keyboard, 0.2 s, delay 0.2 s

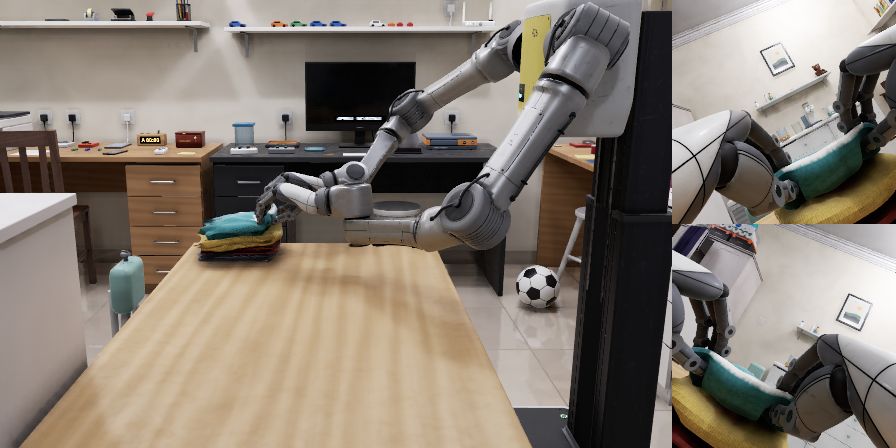R -162 359 1642, -67 70 -26, -70 -71 -8, 4, tips 17 42 133, 24 62 135, 6 62 136, -12 57 132. L -164 359 1532, -66 70 27, 70 70 -10, 3, tips 17 -43 134, 24 -62 135, 6 -62 136, -11 -57 132. Base. Camera 1222, 0 24 97, 100 0 0

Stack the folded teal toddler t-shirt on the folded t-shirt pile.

R> d2 f3 w1 x4 L> d2 f3 x3
